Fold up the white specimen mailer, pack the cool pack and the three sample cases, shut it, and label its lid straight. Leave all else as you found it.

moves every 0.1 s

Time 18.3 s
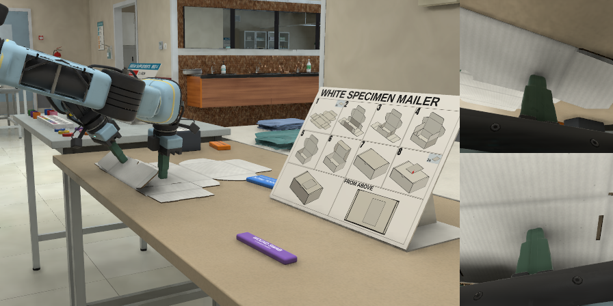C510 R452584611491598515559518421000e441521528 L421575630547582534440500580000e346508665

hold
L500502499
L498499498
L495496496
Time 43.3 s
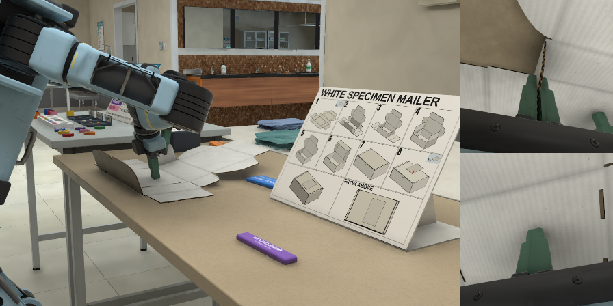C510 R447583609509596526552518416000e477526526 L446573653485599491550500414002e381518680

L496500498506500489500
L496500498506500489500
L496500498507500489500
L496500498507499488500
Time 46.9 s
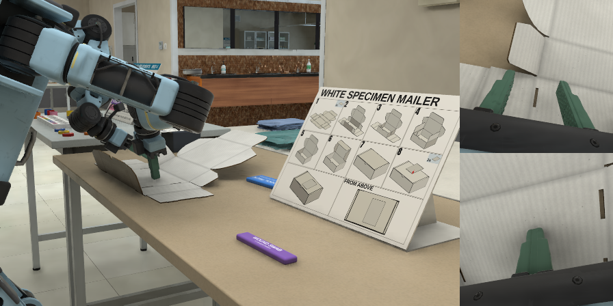C510 R447583609509596526552518416000e477526526 L434574647570557542551501414064e392482672

hold
hold
hold
hold
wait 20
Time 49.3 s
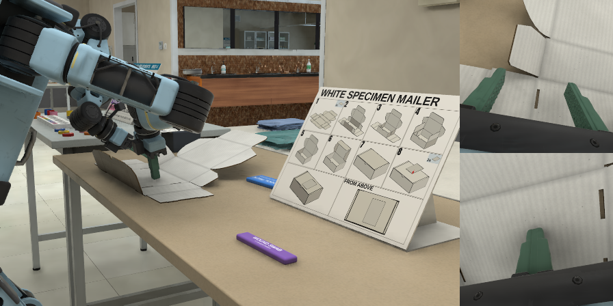C510 R447583609509596526552518416000e477526526 L434574648570558542551501414079e391482673

L500498502498500502500e493497507
L500496503495501505496e484492515
L500493504492501508500e476486520
L501490505490502511497e470482522
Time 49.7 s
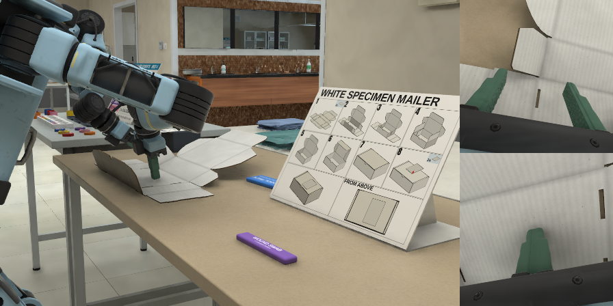C510 R447583609509596526552518416000e477526526 L434571649565567536551498414072e385478678

L502490505490502512500e470483520
L501492504489502512497e472487517
Re497500499 L503492505489503512500e474488514
L502497505489504512500e477493512
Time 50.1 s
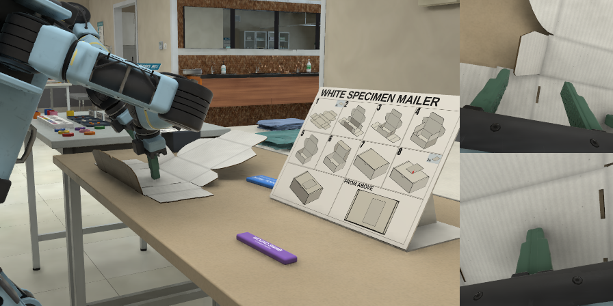C510 R447583609509596526552518416000e476525526 L435567651552583522548493412069e373472686

L502498505489505510500e479497511
L503497506489507509495e480497510
L504497506489508509500e483497508
L504499506489508509500e488501506
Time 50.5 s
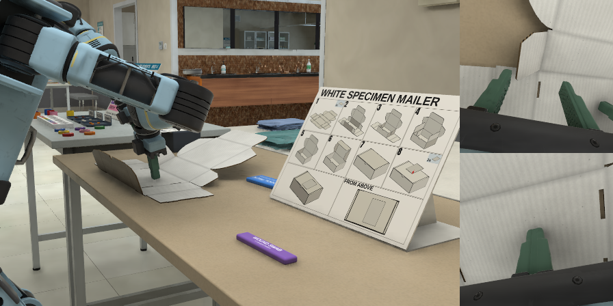C510 R447583609509596526552518416000e477526526 L436566653541591502540484410064e364470690

L504499507489507508500e490505506
L506497507489507508496e491509507
L505499506489508509500e493520509
L505499507488508509500e494526509
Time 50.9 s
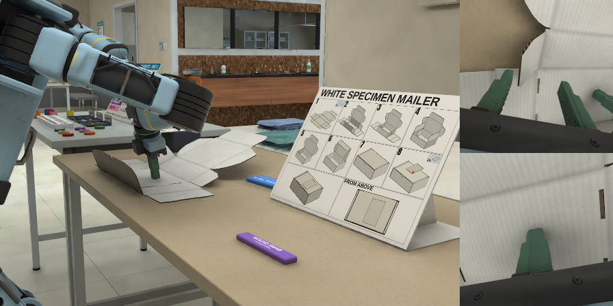C510 R447583609509596526552518416000e477526526 L438565656528594482533473409060e360475693

L505499507488508509500
L505499507489508508495
L507498509489508508500
L507499509489508509500
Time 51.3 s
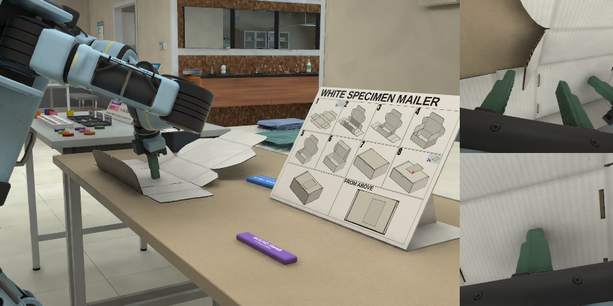C510 R447583609509596526552518416000e477527526 L440564659515593465527462411055e362485694

L508499509489508509500
L509500510488508508496
L509500511488508508500
L508500511490508508500
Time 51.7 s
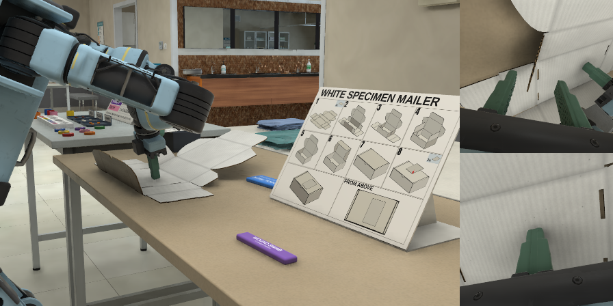C510 R447583609509596526552518416000e477527526 L443563664498585448522450416051e371493691

L508499509492506507500
L506500506494504505497
L503503501497502502500
L501508496499501501497
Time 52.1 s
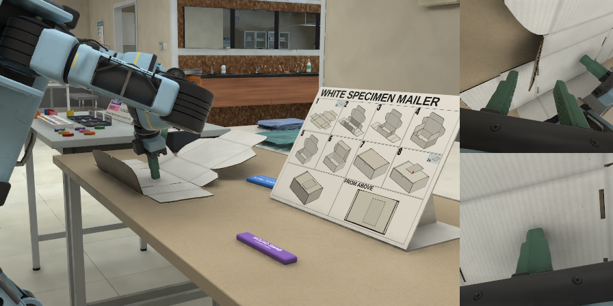C510 R447583609509596526552518416000e477527526 L445564666488579440520443420045e379499685

L500512491
L499515488500500500496
L498517488
L499516490
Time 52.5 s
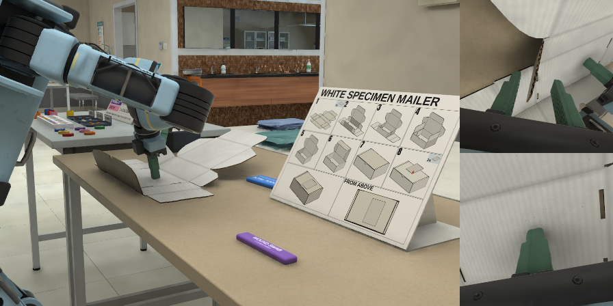C510 R447583609509596526552518416000e477527526 L445570660488579440520443420041e379501685

L500513492
L500510493
L500506496
L500502500500500500503
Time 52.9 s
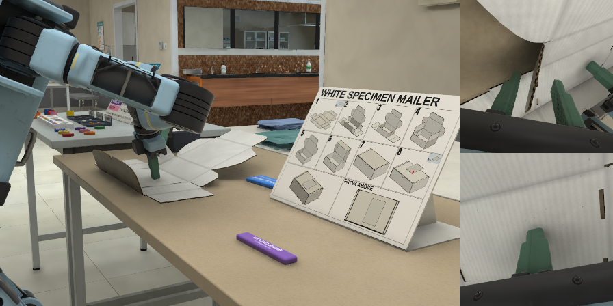C510 R447583609509596526552518416000e477527526 L444574658488579440520443420042e379503685

hold
L501501501500500500460
L501501500500500500460
L501501500500500500461
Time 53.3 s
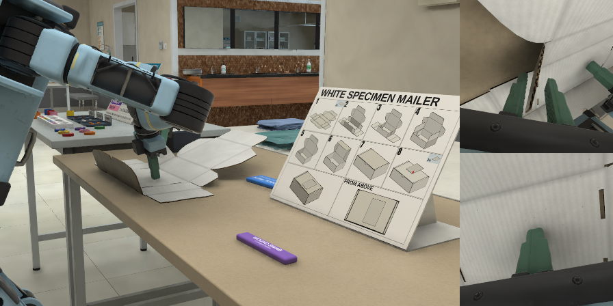C510 R447583609509596526552518416000e477527526 L444574658488579440520443420024e379503685

hold
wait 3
L501500500500500500500
hold
hold
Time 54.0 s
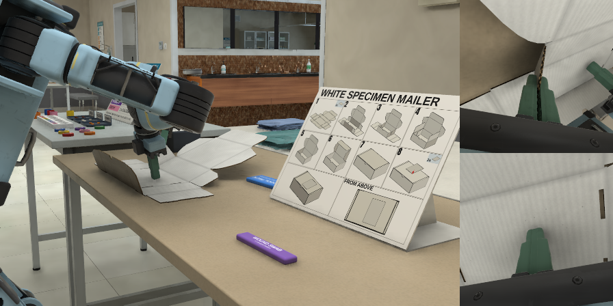C510 R447583609509596526552518416000e477526526 L444574658488580441520444420002e379503685

L500499500501500498500
L499499499503500495500
L498499499504500492500
L497499499505500489500e481486512
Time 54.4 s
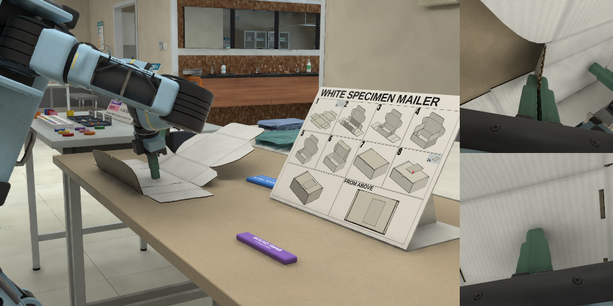C510 R447583609509596526552518416000e477526526 L443573658496584445515446417002e375501688

L496499499506500488500e480485512
L496499498506500489500e480489511
L496500498506500489500
L496500498506500489500
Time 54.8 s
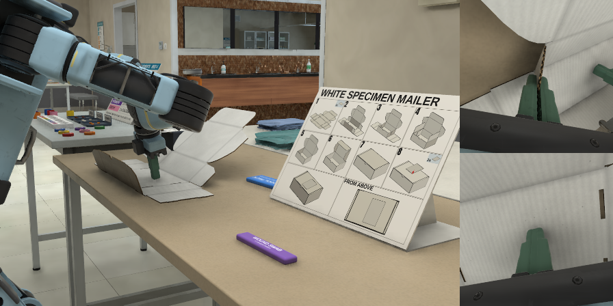C510 R447583609509596526552518416000e477526526 L441572656512588454506453412002e366495693

L496500498507500489500
L496501499507500489500
L496501499506501489500
L496501499506500490500
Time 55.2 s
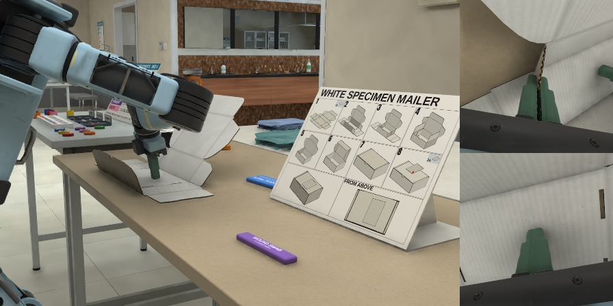C510 R447583609509596526552518416000e477526526 L439572655528589463498462407002e358491696

L495501498507500490500
L495501498507500489500
L495502499507501489500
L496502499506501490500e487504504
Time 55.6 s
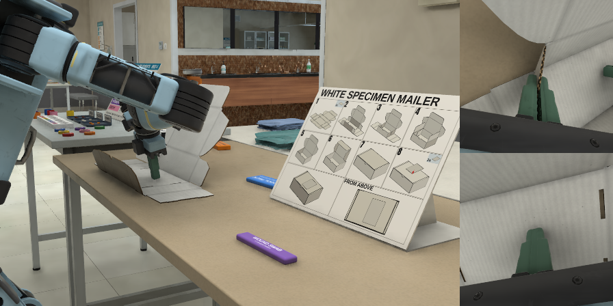C510 R447583609509596526552518416000e477526526 L437572654543586473493473404002e353488697

L496503499506500490500e486509505
L495503499507500490500
L495504499507501490500
L496504499507501490500
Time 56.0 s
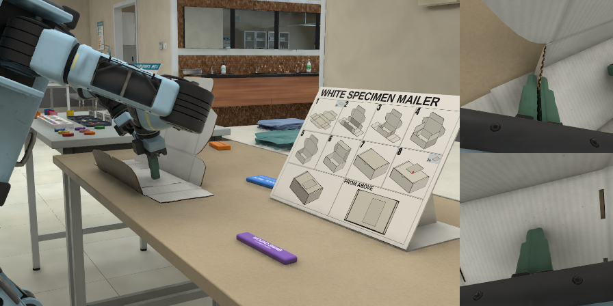C510 R447583609509596526552518416000e477527526 L435572653558579481489484402002e346493700

L496504499506500492500
L498504500504500495500
hold
L500503501
